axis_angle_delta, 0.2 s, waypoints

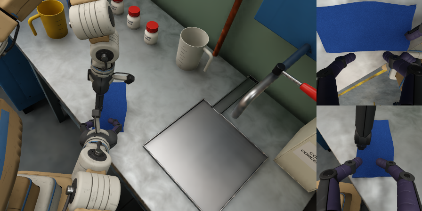R 295 239 847, -9 79 -61, 99 11 0, 24, tips 0 -21 146, 0 20 147. L 271 310 850, -14 -1 -99, 11 -99 0, 50, tips 0 33 146, 0 -33 146. Camera 402 -98 1490, 7 54 -84, 99 5 12

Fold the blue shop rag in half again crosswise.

right position: 0.0 -0.4 0.4; rotation: 1.00 0.08 0.00 0.6; gripper: 2.4; thumb: 0.0 0.0 0.0; index: 0.0 0.0 0.0
left position: 0.2 0.0 0.4; gripper: 7.5; thumb: 0.0 1.5 0.0; index: 0.0 -1.5 0.0
